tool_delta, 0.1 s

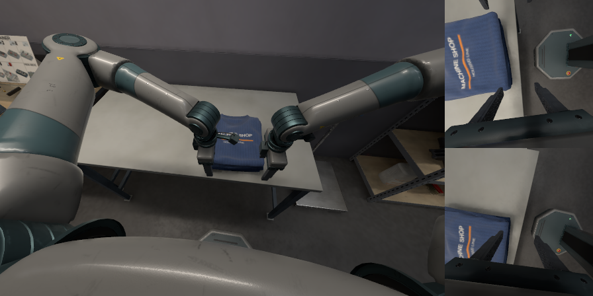R 165 520 285, 0 100 9, -6 9 -99, 86. L -47 521 303, 1 100 8, -6 8 -99, 86. Base. Camera 680, 0 81 59, 100 0 0

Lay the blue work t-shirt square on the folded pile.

R519503486499500500508 L478499487499500500508
